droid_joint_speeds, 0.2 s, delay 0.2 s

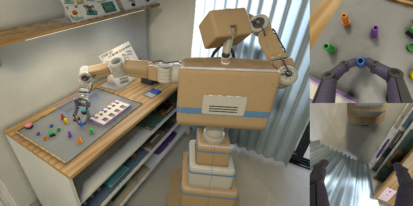R joints 139 -14 -121 57 -84 60 62, 406 -51 1081, 0 0 -100, 0 100 0, 126, tips 0 -74 146, 0 74 147. L joints 87 66 113 41 61 46 64, -29 777 828, -59 0 -81, 0 100 0, 11, tips 0 13 145, 0 -15 146. Torso joints 434. Base. Camera -966 190 1600, 83 13 -54, 14 -99 -2

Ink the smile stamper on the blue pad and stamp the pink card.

[-0.01, 0.01, 0.02, 0.01, -0.01, -0.02, 0.01, 0.00, 0.000, 0.000, 0.000, 0.000, 0.000, 0.000, -0.32, -1.12, -0.53, 1.44, 0.13, -0.94, -0.71, 1.00, 0.000, 0.000, 0.000, 0.000, 0.000, 0.000, 0.002, 0.000, 0.000, 0.00]
